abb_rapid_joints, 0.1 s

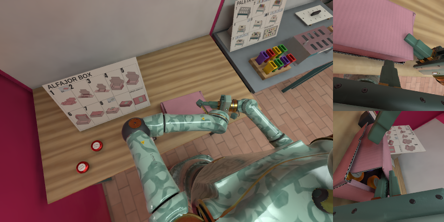R joints -4 20 -9 109 102 -56 -132, 418 -101 908, 49 85 -20, 34 2 94, 5. L joints 78 11 -101 118 75 -98 140, 351 -52 929, 33 -21 -92, -7 -98 20, 0. Torso joints 369. Base. Camera 212 239 1636, 32 -17 -93, -39 -92 3
T_ROB_R: MoveAbsJ [-4.3,19.5,-9.3,108.6,102.2,-55.8,-131.6], vmax, fine, tool0;
T_ROB_R: g_MoveTo 5.4;
T_ROB_L: MoveAbsJ [78.0,10.7,-100.6,117.9,75.2,-97.9,139.8], vmax, fine, tool0;
T_ROB_L: g_MoveTo 0.0;
Set_torso [369.0];
Set_base [0.0,0.0,0.0];

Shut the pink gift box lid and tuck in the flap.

T_ROB_R: MoveAbsJ [-4.1,19.8,-9.6,108.4,102.3,-56.2,-131.0], vmax, fine, tool0;
T_ROB_R: g_MoveTo 0.2;
T_ROB_L: MoveAbsJ [80.9,15.7,-98.3,120.7,78.5,-97.3,136.6], vmax, fine, tool0;
T_ROB_L: g_MoveTo 0.2;
Set_base [0.0,-0.2,0.0];
